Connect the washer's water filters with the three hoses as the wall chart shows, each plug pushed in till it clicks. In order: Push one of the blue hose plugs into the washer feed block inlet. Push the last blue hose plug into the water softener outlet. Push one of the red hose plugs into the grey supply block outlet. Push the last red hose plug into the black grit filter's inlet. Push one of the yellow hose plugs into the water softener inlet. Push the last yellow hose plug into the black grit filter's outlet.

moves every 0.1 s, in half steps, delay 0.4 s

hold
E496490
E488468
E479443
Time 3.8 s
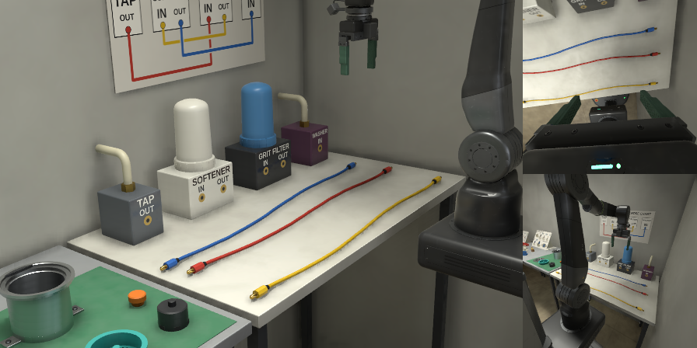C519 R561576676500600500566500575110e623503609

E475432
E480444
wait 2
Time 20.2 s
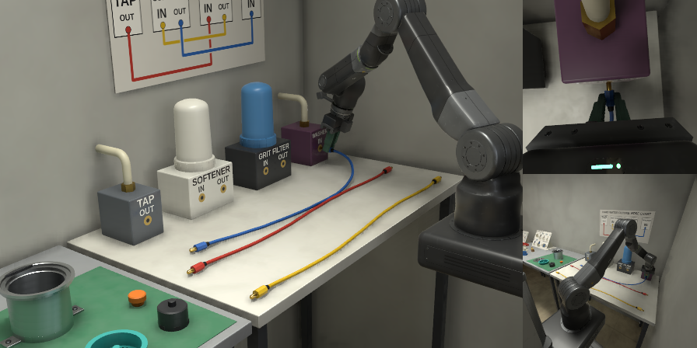C519 R547652755473594521561500579016e586539674

R487494510
R481494514
R475494520
R477494519
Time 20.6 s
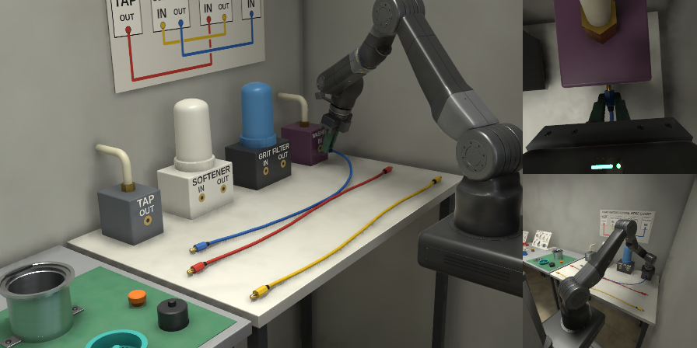C519 R546652756473594520561500580016e586540674

R485496514
R494496506
R503494498
R504494495
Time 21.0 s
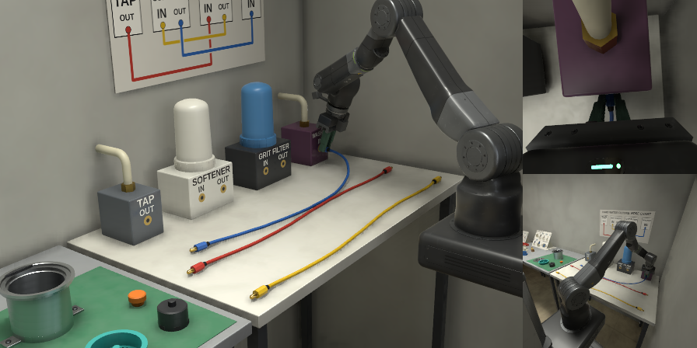C519 R544652757475595519561501579016e584542675

hold
hold
R502494496501498502524
hold
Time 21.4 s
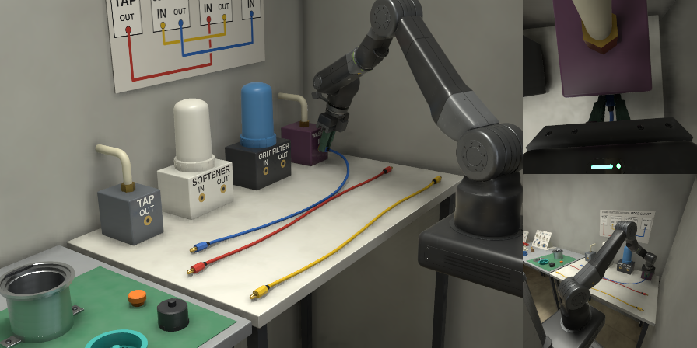C519 R544652757474594520561500579016e585541675

hold
hold
hold
hold
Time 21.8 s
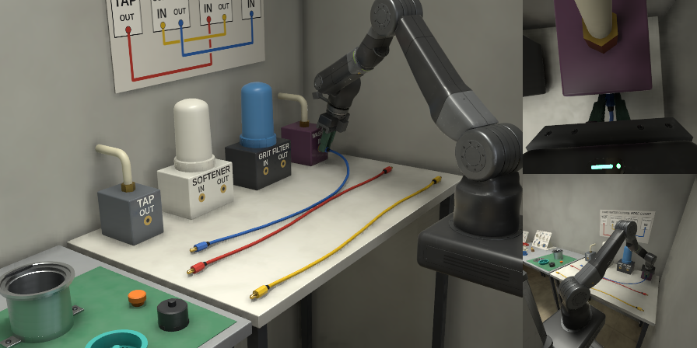C519 R545652757473594520560500580016e585541675

hold
hold
R506484491
R511468479
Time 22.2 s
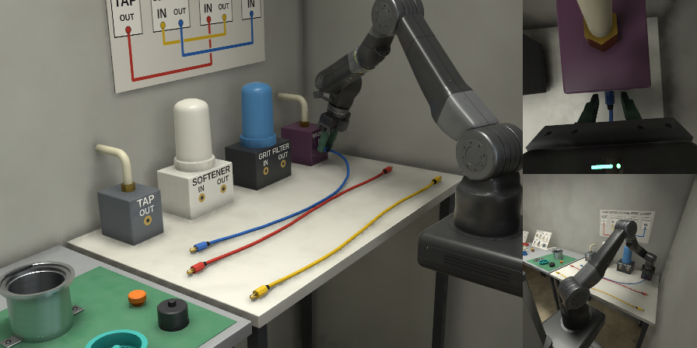C519 R545652757473594521560500580040e585540674

R509450450
R496448420500496500500
R471460396500486500500
R448482384499476498500
R435494383499472498500
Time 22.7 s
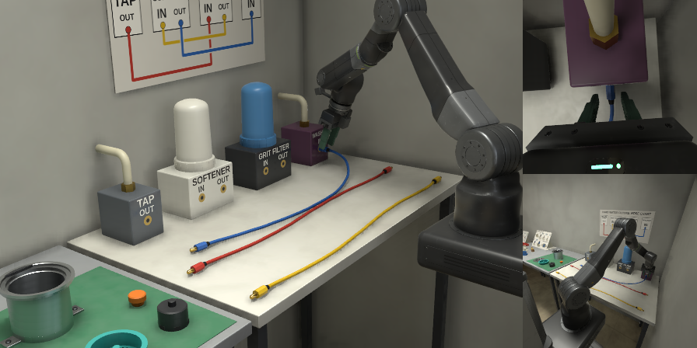C519 R546647754473594521560500580040e587538673

R434498386500470500500
R435498387500468500500
R435498387500468500500
R436498384498468501500
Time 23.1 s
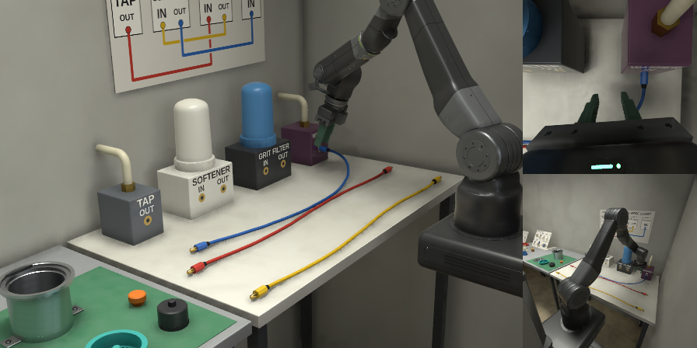C519 R539641732471594517550500586040e587527659

R438498383498468501500
R438498383500468500500
R438500383500470500500
R436502384498470501500
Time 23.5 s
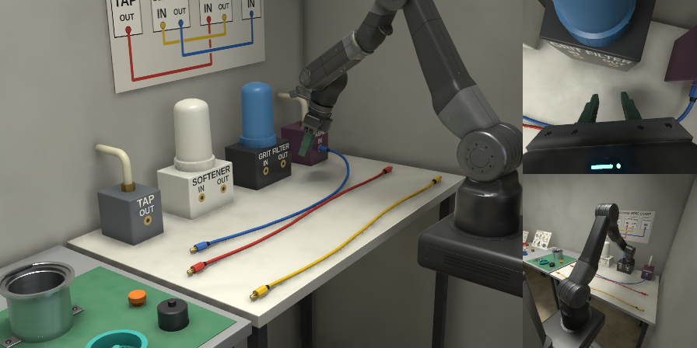C519 R525641708468594511529499596040e583522647

R434502386498468501500
R435502387498468501500
R438502388498468501500
R441500386500468500500
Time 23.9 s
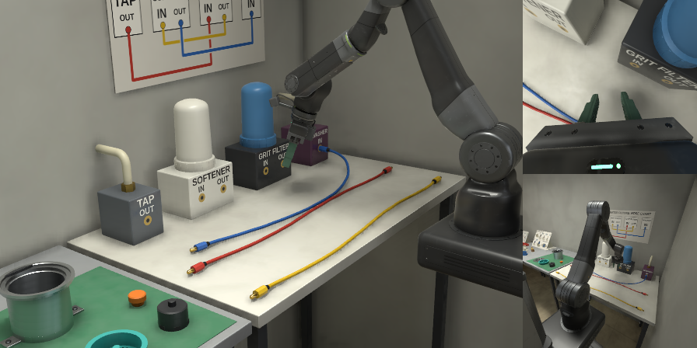C519 R512641683466594503507499600040e579520636

R441498381500470500500
R440496380498470501500
R438494381498468501500
R436496384498468501500
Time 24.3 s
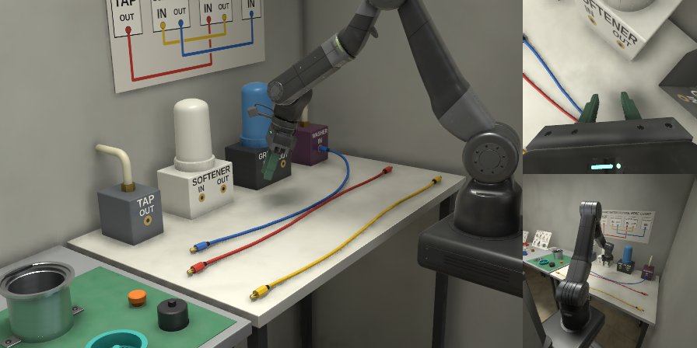C519 R498642659467594495483500599040e573521627

R435500387498468501500
R441506389500468500500
R444512391500470500500
R452524403498470501500
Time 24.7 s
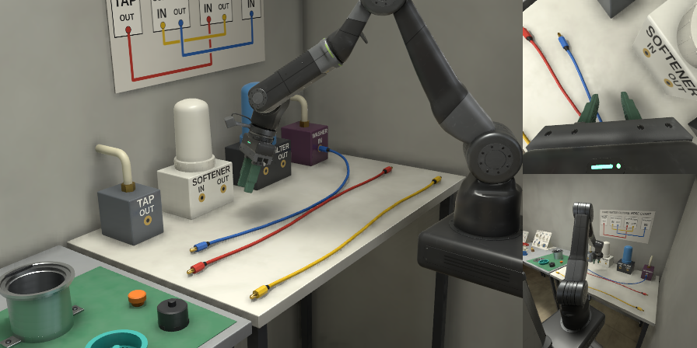C519 R485641634469594487461500592040e567522616

R461534418498470501500
R474534446498478501500
R486528469498488501500
R496514486
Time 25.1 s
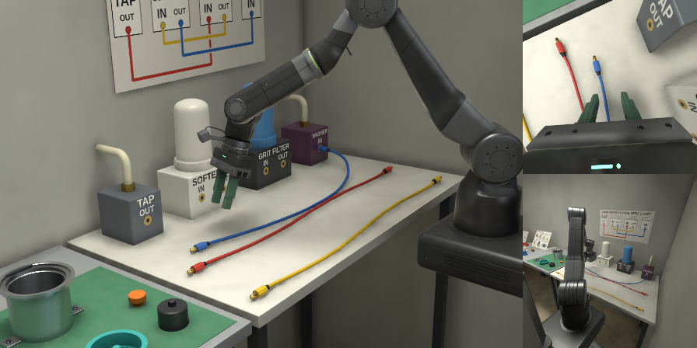C519 R472644610473594481441500581040e559528606

hold
hold
hold
hold
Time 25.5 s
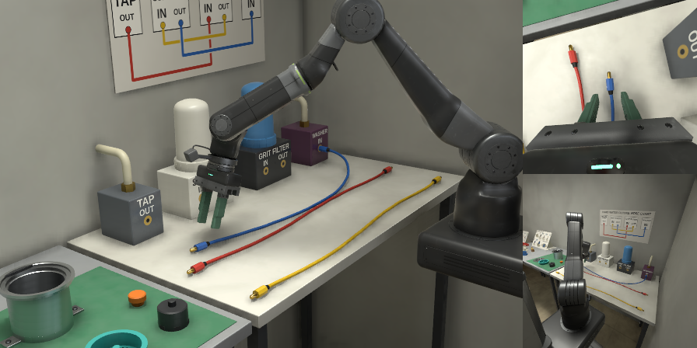C519 R467651599476594476431500572040e552535601

hold
hold
R504498502
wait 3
R494514494500498500500
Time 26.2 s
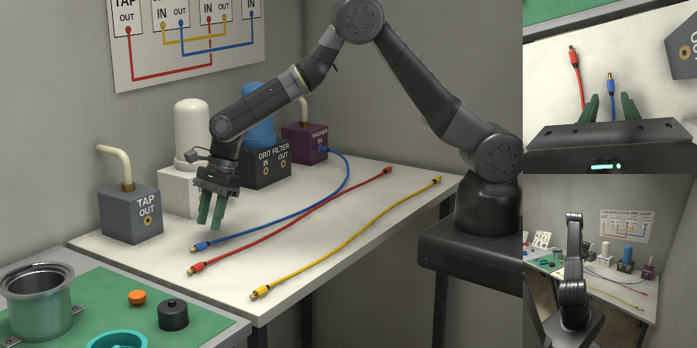C519 R467651599476594476431500572040e551535601

R486532490
R480544487501498502500
R480544487501498502500
R485534491
R491522494
